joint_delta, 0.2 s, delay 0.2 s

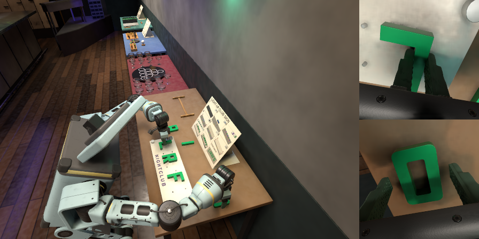R joints 117 27 -81 53 83 -94 27, 670 -266 33, -1 0 -100, 2 100 0, 80. L joints 122 45 -85 114 93 -95 69, 467 193 70, 0 0 -100, 0 100 0, 16. Torso joints 360. Base. Camera 335 -753 1018, 20 76 -62, 96 -27 -2

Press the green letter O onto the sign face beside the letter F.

R483499500498491517499500 L490501496502489508499484 B500500500
